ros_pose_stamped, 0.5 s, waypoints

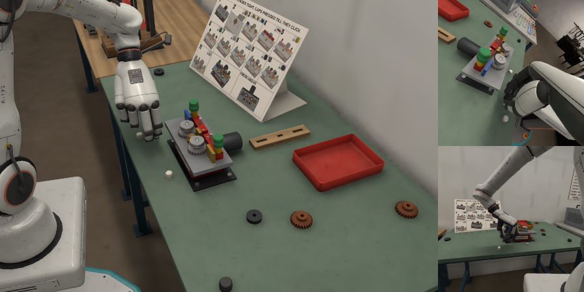R 377 264 55, 0 0 -100, 8 -100 0, 15, tips 22 48 176, 34 84 178, 9 86 178, -15 61 80, -31 60 72. Base. Camera 358 -676 755, 17 75 -64, 98 -22 0
pose: {position: {x: 0.3767, y: 0.2639, z: 0.0548}, orientation: {x: -0.999, y: -0.040, z: 0.001, w: 0.002}}
gripper: {position: 0.0153}
thumb: {thumb_x: 0.0218, thumb_y: 0.0483, thumb_z: 0.1761}
index: {index_x: 0.0343, index_y: 0.0836, index_z: 0.1781}
middle: {middle_x: 0.0093, middle_y: 0.0861, middle_z: 0.1776}
ring: {ring_x: -0.0147, ring_y: 0.0610, ring_z: 0.0796}
little: {little_x: -0.0312, little_y: 0.0596, little_z: 0.0722}
base: {forward: 0.0000, left: 0.0000, turn_left: 0.000}

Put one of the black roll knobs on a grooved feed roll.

pose: {position: {x: 0.3762, y: 0.2627, z: 0.1144}, orientation: {x: -0.977, y: -0.213, z: -0.001, w: -0.002}}
gripper: {position: 0.0007}
thumb: {thumb_x: 0.0228, thumb_y: 0.0663, thumb_z: 0.1701}
index: {index_x: 0.0319, index_y: 0.0759, index_z: 0.1758}
middle: {middle_x: 0.0088, middle_y: 0.0772, middle_z: 0.1737}
ring: {ring_x: -0.0150, ring_y: 0.0615, ring_z: 0.0792}
little: {little_x: -0.0302, little_y: 0.0589, little_z: 0.0725}
base: {forward: -0.0001, left: -0.0001, turn_left: 0.000}
